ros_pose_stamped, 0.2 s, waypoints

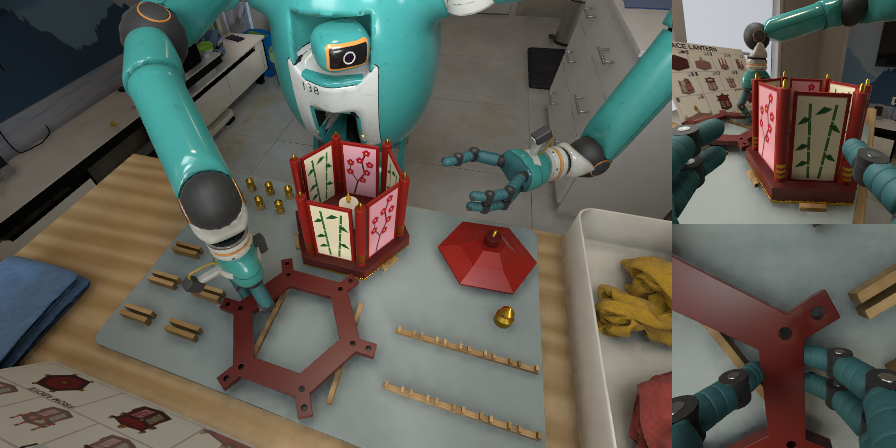R 567 1 823, 0 0 -100, -50 -87 0, 25, tips 0 -22 145, 12 20 146, -12 20 146. L 302 296 935, 50 -86 0, -86 -50 0, 89, tips 0 54 145, 12 -53 146, -12 -53 147. Base. Camera 796 265 1340, -62 -27 -74, -33 94 -7
right_pose: {position: {x: 0.5672, y: 0.0013, z: 0.8228}, orientation: {x: 0.966, y: -0.258, z: 0.000, w: 0.002}}
right_gripper: {position: 0.0250}
right_thumb: {thumb_x: 0.0000, thumb_y: -0.0221, thumb_z: 0.1449}
right_index: {index_x: 0.0115, index_y: 0.0200, index_z: 0.1463}
right_middle: {middle_x: -0.0115, middle_y: 0.0201, middle_z: 0.1463}
left_pose: {position: {x: 0.3016, y: 0.2962, z: 0.9352}, orientation: {x: 0.613, y: -0.352, z: 0.614, w: 0.353}}
left_gripper: {position: 0.0892}
left_thumb: {thumb_x: 0.0000, thumb_y: 0.0536, thumb_z: 0.1452}
left_index: {index_x: 0.0115, index_y: -0.0526, index_z: 0.1465}
left_middle: {middle_x: -0.0115, middle_y: -0.0528, middle_z: 0.1468}
base: {forward: 0.0000, left: 0.0000, turn_left: 0.000}

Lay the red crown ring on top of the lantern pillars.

right_pose: {position: {x: 0.5691, y: 0.0020, z: 0.8348}, orientation: {x: 0.966, y: -0.258, z: 0.001, w: 0.000}}
right_gripper: {position: 0.0100}
right_thumb: {thumb_x: 0.0000, thumb_y: 0.0050, thumb_z: 0.1324}
right_index: {index_x: 0.0115, index_y: -0.0018, index_z: 0.1385}
right_middle: {middle_x: -0.0115, middle_y: -0.0017, middle_z: 0.1385}
left_pose: {position: {x: 0.3016, y: 0.2962, z: 0.9351}, orientation: {x: 0.613, y: -0.352, z: 0.613, w: 0.353}}
left_gripper: {position: 0.0895}
left_thumb: {thumb_x: 0.0000, thumb_y: 0.0539, thumb_z: 0.1452}
left_index: {index_x: 0.0115, index_y: -0.0531, index_z: 0.1463}
left_middle: {middle_x: -0.0115, middle_y: -0.0534, middle_z: 0.1467}
base: {forward: 0.0001, left: 0.0000, turn_left: 0.000}
